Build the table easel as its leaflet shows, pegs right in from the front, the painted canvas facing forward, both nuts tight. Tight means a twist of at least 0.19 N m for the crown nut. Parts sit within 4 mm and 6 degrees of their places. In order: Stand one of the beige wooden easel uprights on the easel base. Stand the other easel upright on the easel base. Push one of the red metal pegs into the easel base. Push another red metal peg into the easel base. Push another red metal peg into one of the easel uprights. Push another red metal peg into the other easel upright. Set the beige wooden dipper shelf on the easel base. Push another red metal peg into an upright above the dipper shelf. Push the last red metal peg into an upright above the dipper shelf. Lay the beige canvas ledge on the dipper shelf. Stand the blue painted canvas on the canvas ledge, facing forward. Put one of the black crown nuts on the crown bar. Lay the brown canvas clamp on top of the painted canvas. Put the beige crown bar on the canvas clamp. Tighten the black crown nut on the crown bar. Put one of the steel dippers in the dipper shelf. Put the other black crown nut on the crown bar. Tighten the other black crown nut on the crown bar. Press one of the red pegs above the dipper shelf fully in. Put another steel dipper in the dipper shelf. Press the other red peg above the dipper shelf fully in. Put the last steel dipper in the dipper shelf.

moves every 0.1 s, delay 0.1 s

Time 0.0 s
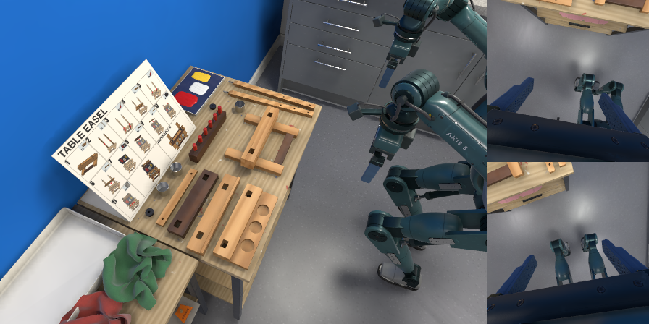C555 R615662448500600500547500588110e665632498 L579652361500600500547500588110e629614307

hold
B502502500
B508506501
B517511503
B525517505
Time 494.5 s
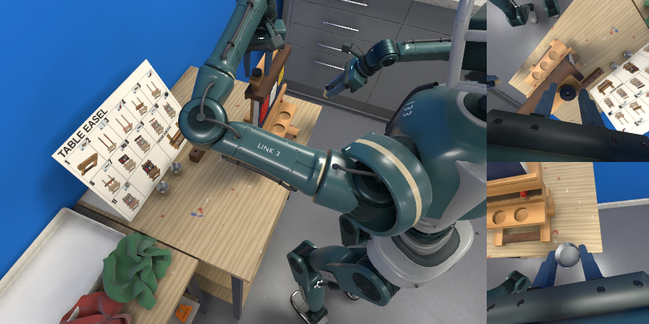C555 R578689459445582515526500597036e683643454 L513632413500600500401500487038e486610351

L500500500500472500500
L500500500500469500500
L500500500500469500500
L500500500500469500500
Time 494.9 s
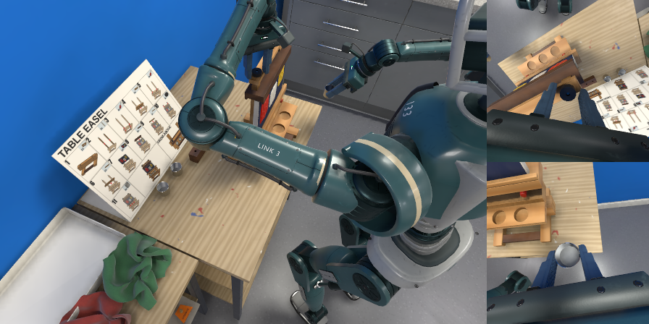C555 R578689459445582515526500597036e683643454 L513632413500600500415500448038e486610351

L500500500500469500500
L500500500500469500500
L500500500500469500500
L500500500500470500500
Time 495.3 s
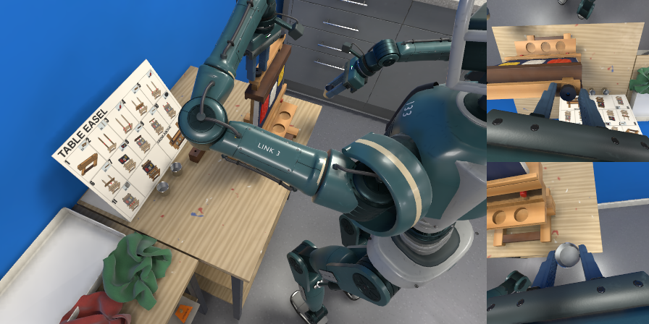C555 R578689459445582515526500597036e683643454 L513632413500600500442500418038e486610351

L500500499500470500500
L500500499500469500500
L500500500500469500500
L500500500500469500500
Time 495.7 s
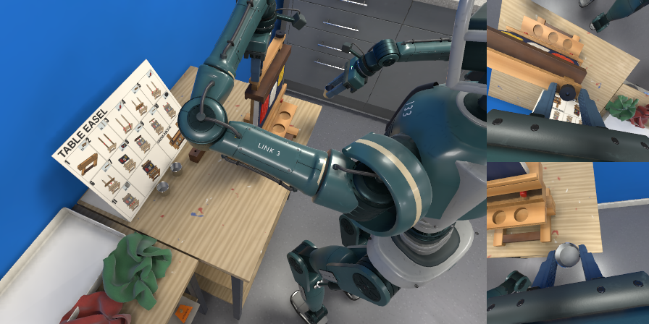C555 R578689459445582515526500597036e683643454 L513632413500600500491500400038e486609350

L500500500500469500500
L500500500500469500500
L500500500500469500500
L500500501500470500500
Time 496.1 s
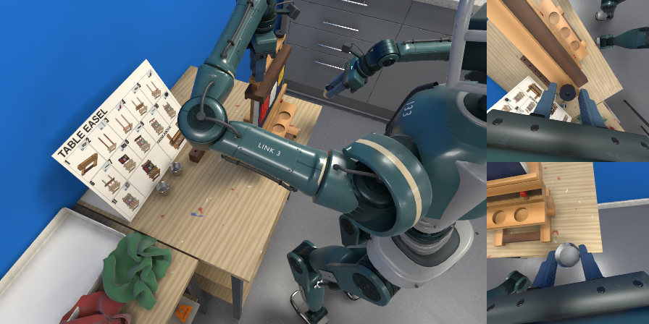C555 R578689459445582515526500597036e683643454 L512632413500600500531500405038e486609350

L500500501500470500500
L500500500500469500500
L500500499500469500500
L500500500500469499500
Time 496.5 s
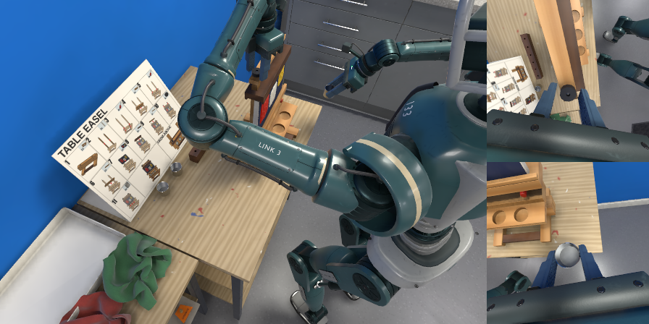C555 R578689459445582515526500597036e683643454 L512632413500600500574500433038e486608350

L500500500500469499500
L500500500500469500500
L500500500500469500500
L500500500500469500500
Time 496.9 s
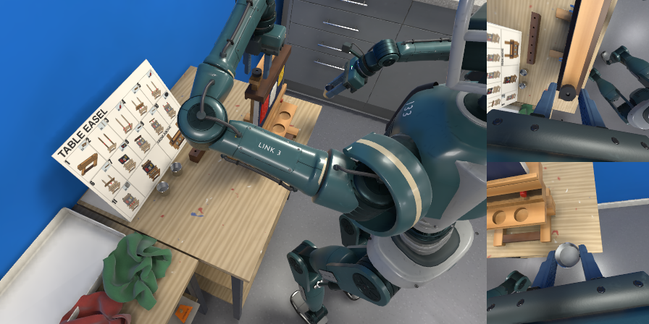C555 R578689459445582515526500597036e683643454 L512632413500600500595500468038e486608349

L500500500500469500500
L500500500500477500500
L500500500500489500500
hold
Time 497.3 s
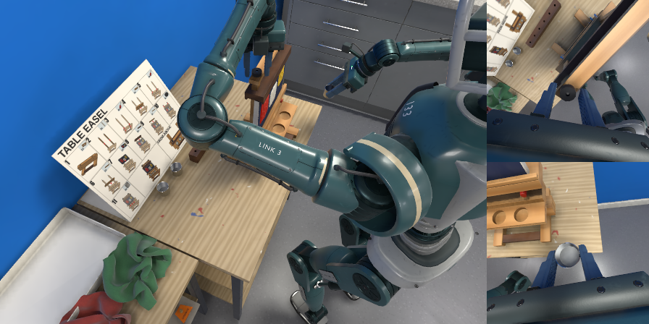C555 R578689459445582515526500597036e683643454 L512632413500600500599500512038e486607349

hold
hold
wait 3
L500500500500500500494
hold
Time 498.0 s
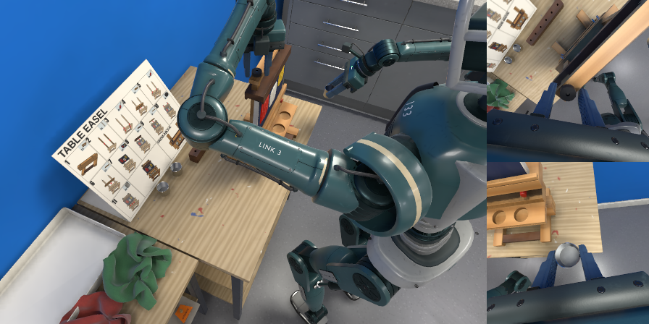C555 R578689459445582515526500597036e683643454 L512632413500600501599500513034e486607349

L500500500500500500494
hold
L500500500500500500494
hold
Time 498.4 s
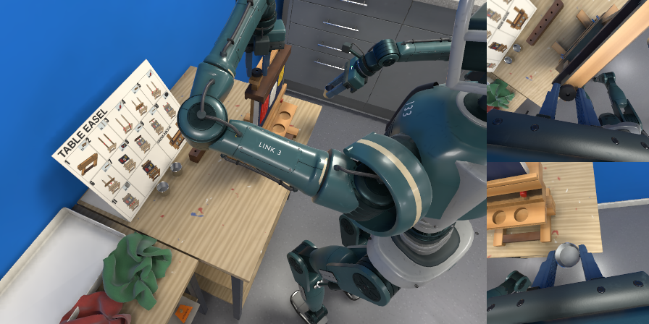C555 R578689459445582515526500597036e683643454 L512632413500600501599500513024e486607349

L500500500500500500494
hold
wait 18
L500500500500503500500
L500500500500510500500
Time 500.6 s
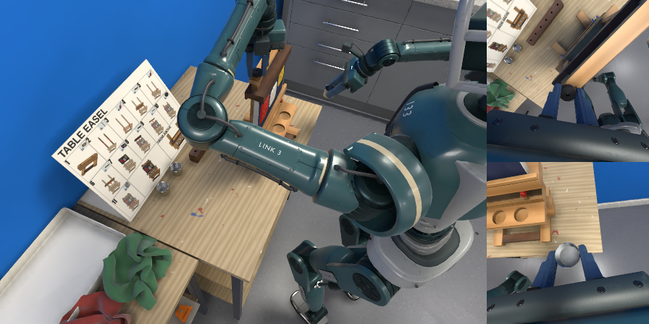C555 R578689459445582515526500597036e683643454 L512632413500600501599500513024e486607349

L500500500500514500500
L500500500500515500500
L500500500500516500500
L500500500500516500500
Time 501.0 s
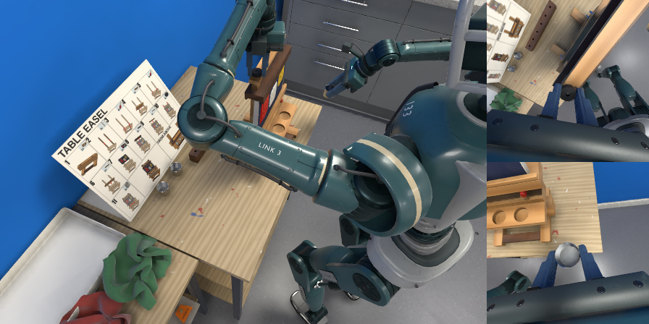C555 R578689459445582515526500597036e683643454 L512632413500600500600500495024e486608349

L500500500500515500500
L500500500500515500500
L500500500500515500500
L500500500500516500500
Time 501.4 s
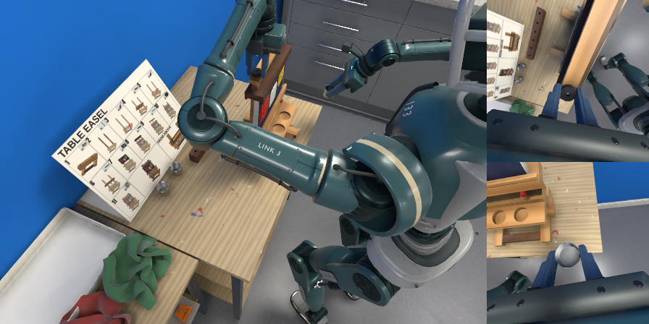C555 R578689459445582515526500597036e683643454 L512632413500600500596500472024e486609350

L500500500500516500500
L500500500500515500500
L500500500500515500500
L500500500500515500500
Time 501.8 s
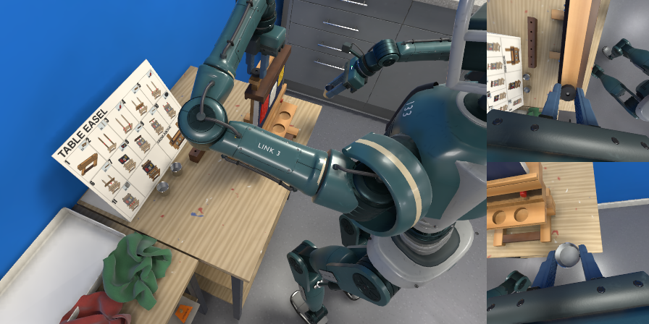C555 R578689459445582515526500597036e683643454 L512632413500600500585500448024e486610350

L500500501500515500500
L500500501500515500500
L500500500500515500500
L500500500501516500500
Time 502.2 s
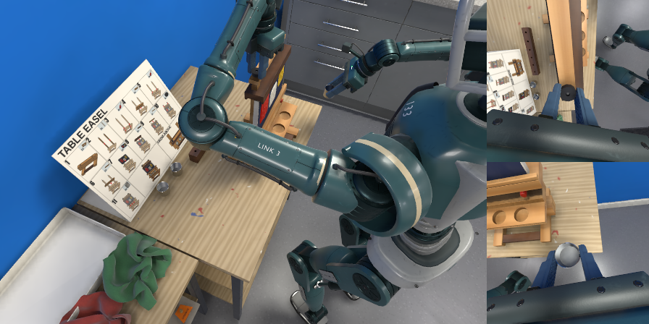C555 R578689459445582515526500597036e683643454 L512633414500600499571499430024e486610351

L500500500501512500500
L500500500500505500500
hold
hold
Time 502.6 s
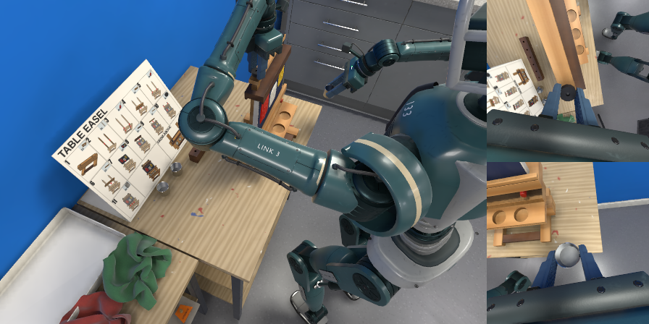C555 R578689459445582515526500597036e683643454 L512633413500600500561500421024e486611351

L500500500500509500500
L500500500500523500500
L500500500500533500500
L500500500500537500500
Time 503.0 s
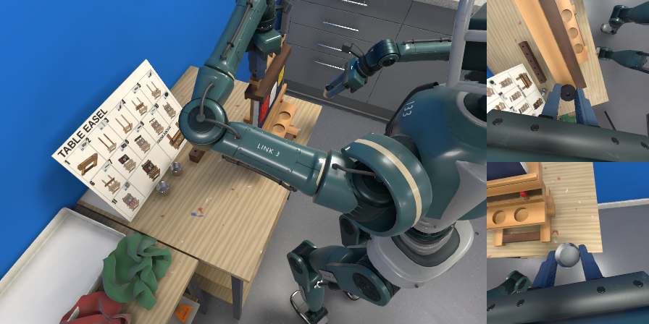C555 R578689459445582515526500597036e683643454 L512633413500600500547500412024e486611351

L500500500500537500500
L500500501500537500500
L500500501501538500500
L500500500501538500500
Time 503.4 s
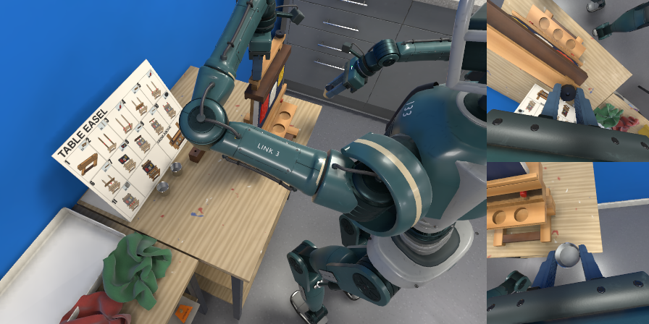C555 R578689459445582515526500597036e683643454 L512633413500600499494499400024e486611352

L500500500500537500500
L500500500500537500500
L500500500500537500500
L500500500500537499500
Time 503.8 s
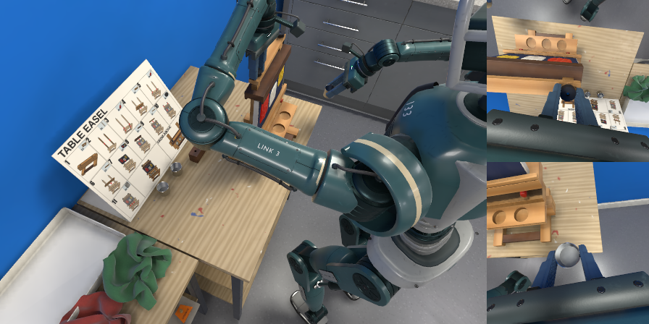C555 R578689459445582515526500597036e683643454 L513633413500600499436499423024e486611352

L500500501500537499500
L501500501501537500500
L501500500501537500500
L500500500500529499500
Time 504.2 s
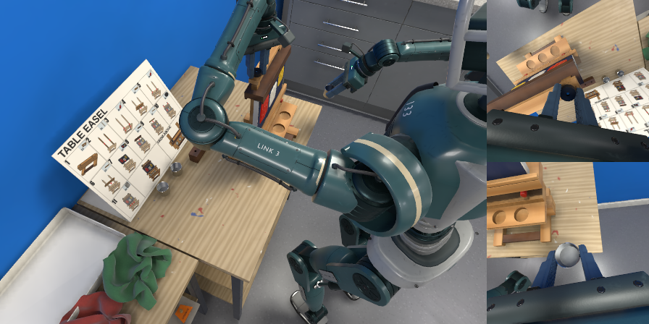C555 R578689459445582515526500597036e683643454 L512633413499600499408499462024e486612352

L500500501500514499500
hold
hold
L500500500500500500514
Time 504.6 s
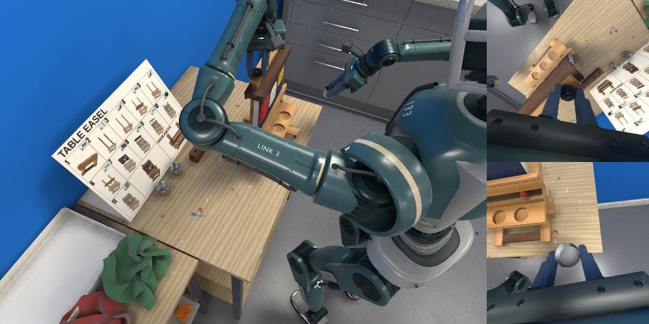C555 R578689459445582515526500597036e683643454 L512633413500600499401500487024e486611352

hold
hold
hold
hold
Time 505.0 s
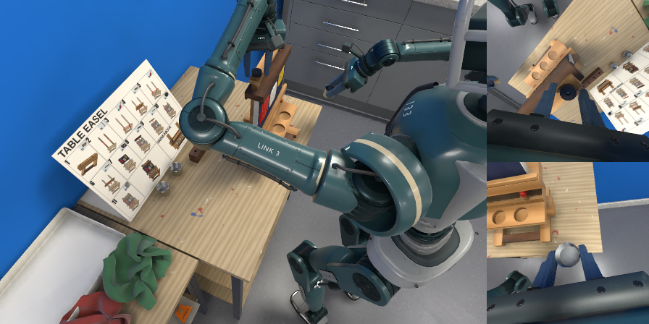C555 R578689459445582515526500597036e683643454 L512633413499600499401499487038e486611352

hold
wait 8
L500500500500493500500
L500500500500481500500
L500500500500472500500
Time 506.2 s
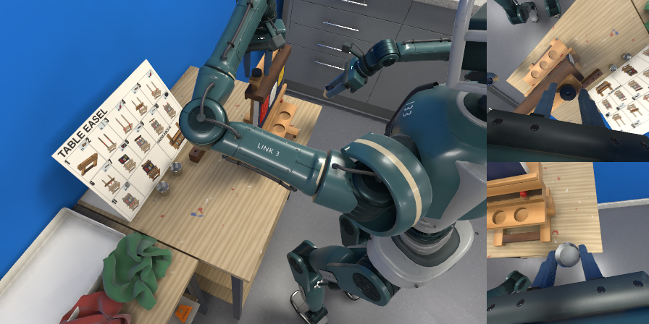C555 R578689459445582515526500597036e683643454 L512633413500600499402500480038e486611352

L500500500500469500500
L500500500500469500500
L500500500500469500500
L500500500500469500500
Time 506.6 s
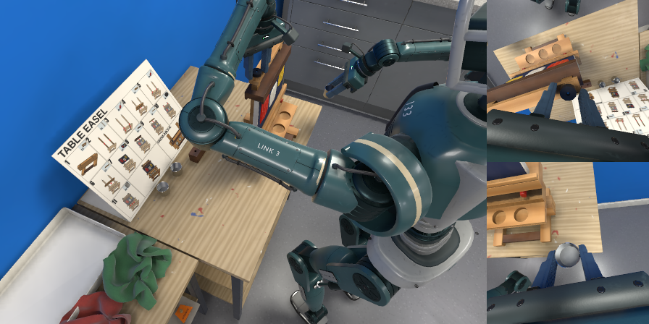C555 R578689459445582515526500597036e683643454 L512633413500600499425500434038e486611351

L500500500500469500500
L501500500500469500500
L501500500500470500500
L500500500500470500500
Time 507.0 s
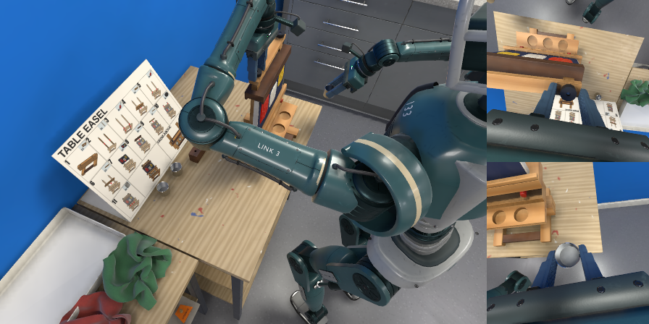C555 R578689459445582515526500597036e683643454 L513633413500600499463500407038e486611351

L499500500500469500500
L500500500500469500500
L500500500500469500500
L500500500500469500500
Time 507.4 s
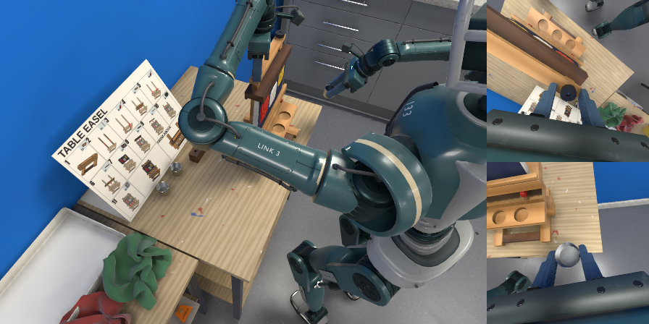C555 R578689459445582515526500597036e683643454 L513633413501600500502500400038e486610351

L500500500500469500500
L500500500500469500500
L500500500500469500500
L500500499500470500500
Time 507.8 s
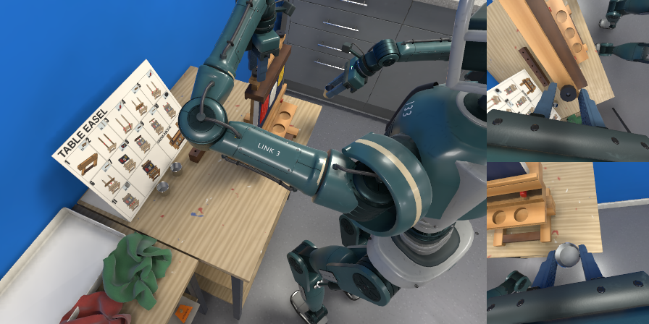C555 R578689459445582515526500597036e683643454 L512633414501600500547500412038e486610351

L500500499500470500500
L500500500500469500500
L500500500500469500500
L500500500500469500500
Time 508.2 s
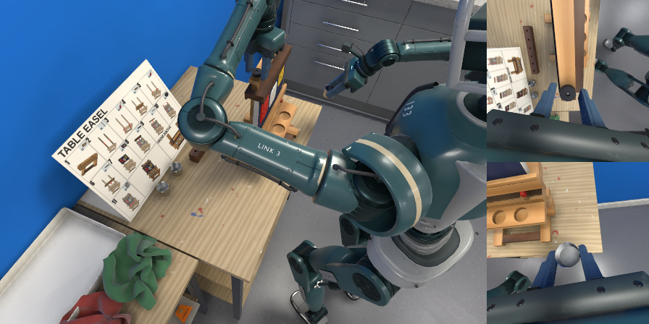C555 R578689459445582515526500597036e683643454 L512633413500600500585500447038e486609350

L500500500500469500500
L500500500500469499500
L500500500500469499500
L500500500500469500500
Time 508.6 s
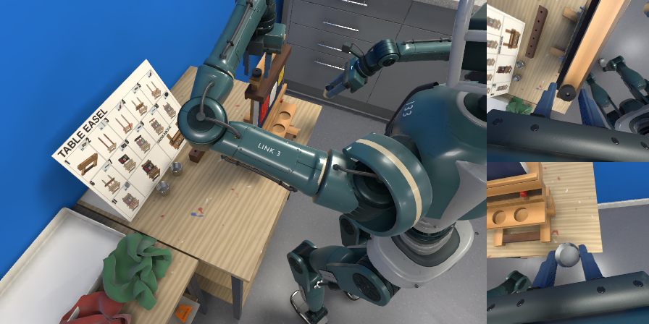C555 R578689459445582515526500597036e683643454 L512633413501600501599499485038e485609350

L500500500500476500500
L500500500500489500500
hold
hold
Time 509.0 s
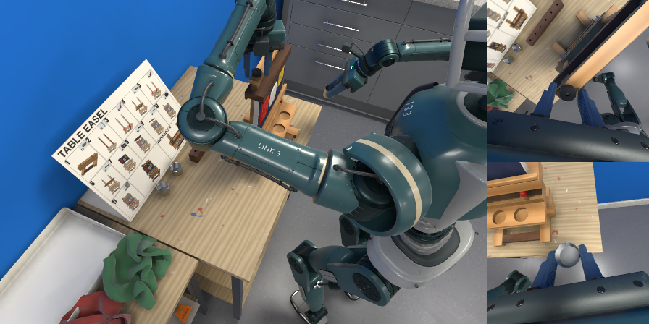C555 R578689459445582515526500597036e683643454 L512633413501600501599499513038e485609349

L500500501
hold
hold
hold
L500500500500500500494
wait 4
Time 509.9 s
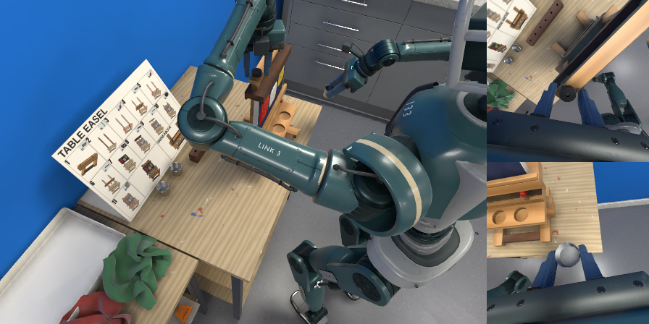C555 R578689459445582515526500597036e683643454 L512633414501600501599499513038e486609350

L500500500500500500494
L500500500500500500494
L500500500500500500494
L500500500500500500494
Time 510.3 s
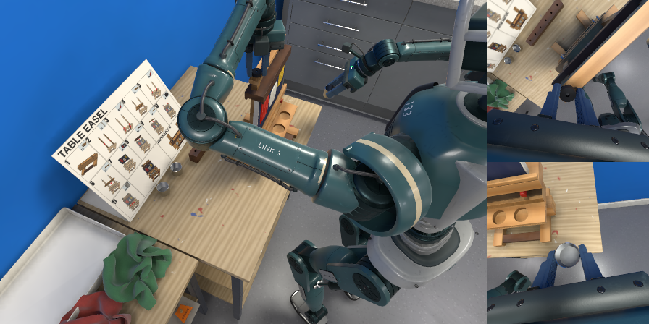C555 R578689459445582515526500597036e683643454 L512633414501600501599499513024e486609350

hold
hold
L500500500500500500494
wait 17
L500500500500509500500
L500500500500525500500
L500500500500536500500
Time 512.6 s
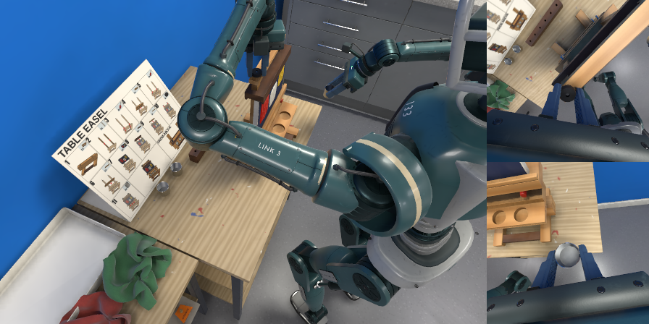C555 R578689459445582515526500597036e683643454 L512633414501600501600499508024e486609350

L500500500500539500500
L500500500500540500500
L500500500500540500500
L500500500500540500500
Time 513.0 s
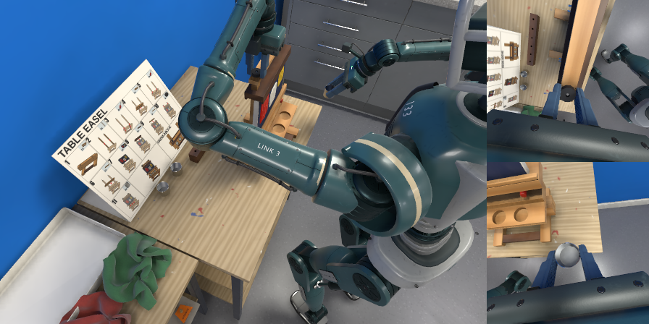C555 R578689459445582515526500597036e683643454 L512633414501600500588499453024e486611351

L501500500501540500500
L501500500501540500500
L500500500500540500500
L500500500500540500500
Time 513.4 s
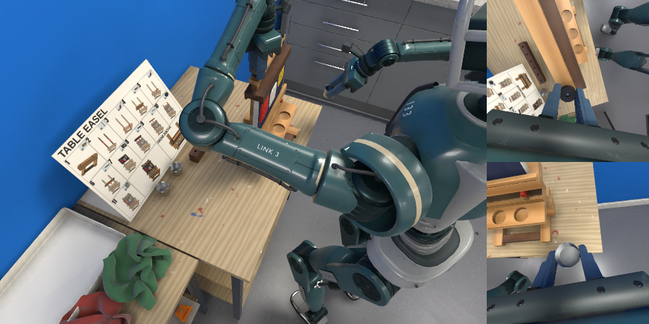C555 R578689459445582515526500597036e683643454 L513633414501600500546499411024e486612352

L500500500500539500500
L500500500500540500500
L500500500501540500500
L500500500501540500500
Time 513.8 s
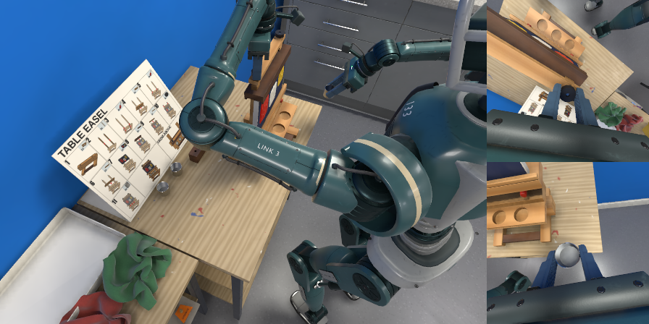C555 R578689459445582515526500597036e683643454 L513633413500600499488499401024e486611352

L500500500500540500500
L500500501500540500500
L500500501500540500500
L500500500500540499500
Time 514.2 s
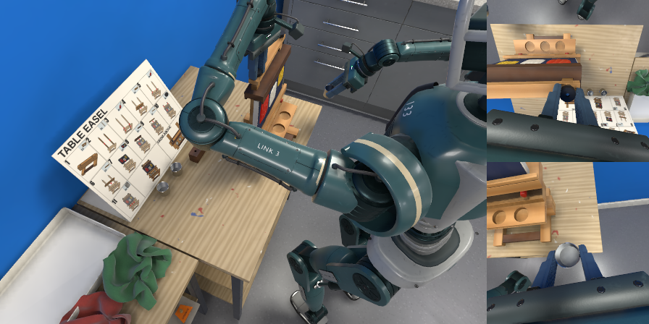C555 R578689459445582515526500597036e683643454 L513633413500600499434499424024e486611352

L500500500500540499500
L501500500501540500500
L501500500501531500500
L500500500500516500500
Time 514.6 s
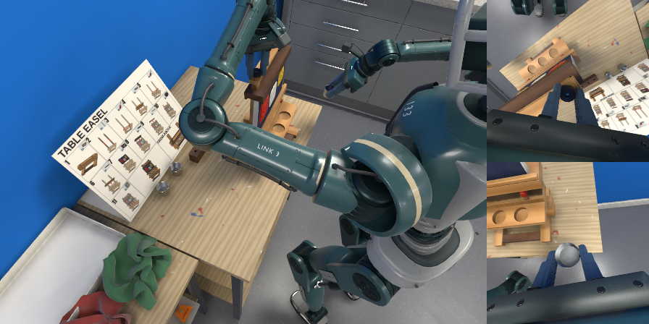C555 R578689459445582515526500597036e683643454 L512633413499600499404499474024e486612351

L500500500500505500504
hold
hold
hold
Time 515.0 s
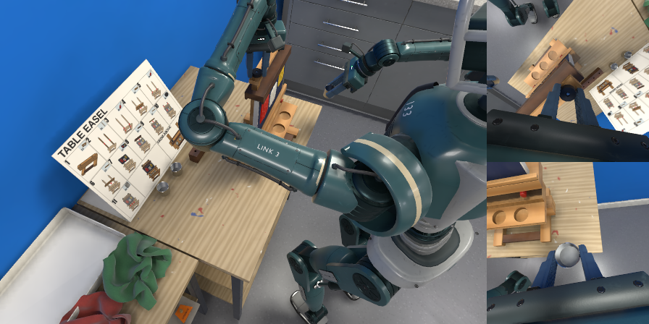C555 R578689459445582515526500597036e683643454 L512633413499600500401499487025e486612351

hold
L500500500500500500515
L500500500500500500512
hold
hold
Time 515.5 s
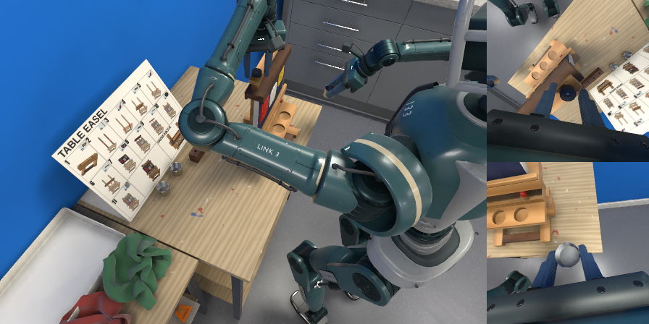C555 R578689459445582515526500597036e683643454 L512633413499600500401499487037e486612351

hold
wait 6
L500500500500493500500
L500500500500481500500
L500500500500472500500
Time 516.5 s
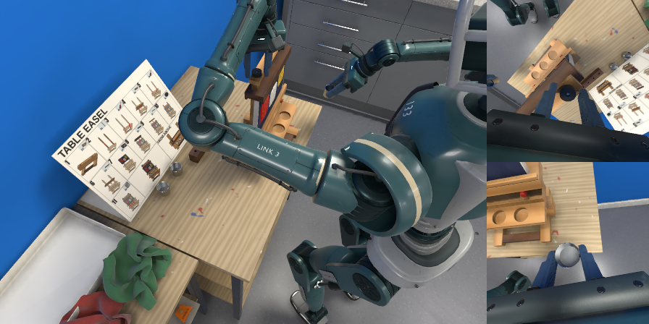C555 R578689459445582515526500597036e683643454 L512633413499600500402499479037e486611351

L500500500500469500500
L500500501500469500500
L500500501500469500500
L500500500500469500500
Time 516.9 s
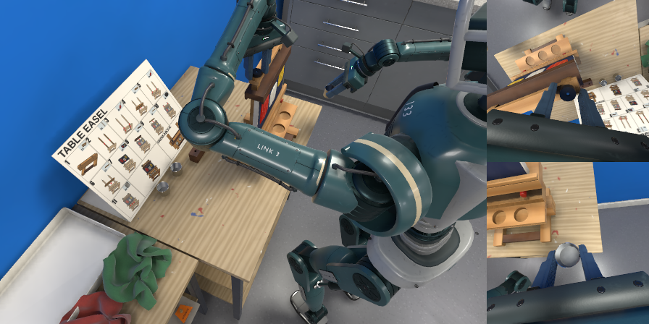C555 R578689459445582515526500597036e683643454 L512633413500600500422499438037e486611351

L499500500500469500500
L499500500500469500500
L500500500500470500500
L500500500500470500500
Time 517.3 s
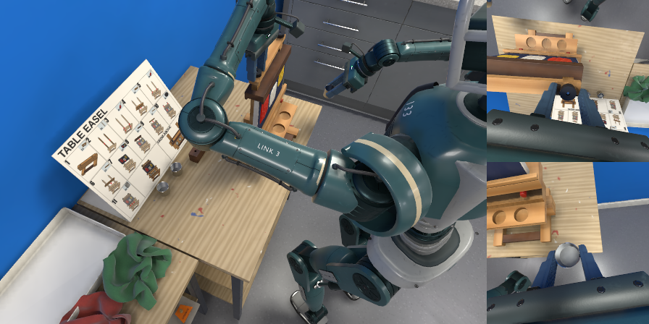C555 R578689459445582515526500597036e683643454 L512633413500600499458499409037e486611351

L500500500500469500500
L500500500500469500500
L501500500500469500500
L501500500500469500500
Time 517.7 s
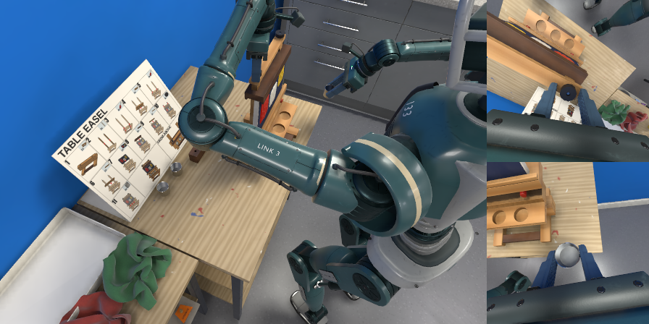C555 R578689459445582515526500597036e683643454 L512633413500600499497499400037e486610351

L500500500500469500500
L500500500500469500500
L500500500500469500500
L500500500500469500500
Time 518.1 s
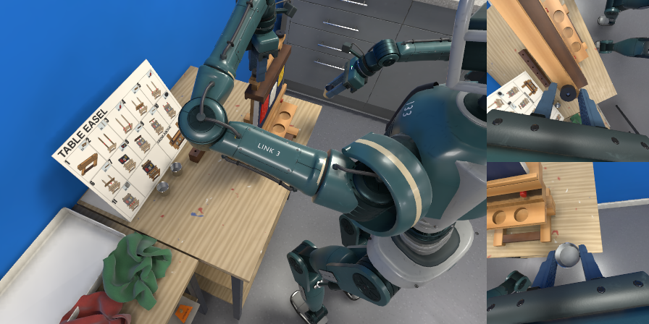C555 R578689459445582515526500597036e683643454 L512633413500600500548499412037e486610351

L499500500500469500500
L499500500500470500500
L500500500500470500500
L500500500500469500500
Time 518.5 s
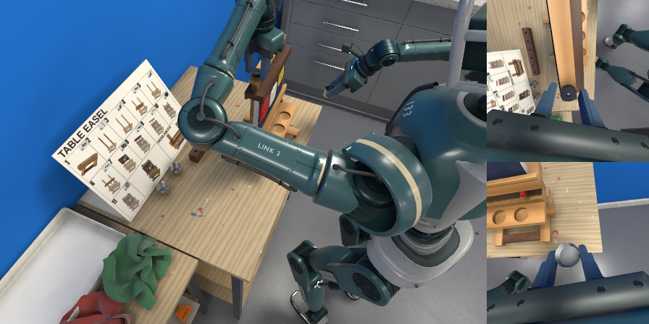C555 R578689459445582515526500597036e683643454 L512633414500600500578500438037e486610350

L500500500500469500500
L501500500500469500500
L501500500500469500500
L500500500500469499500
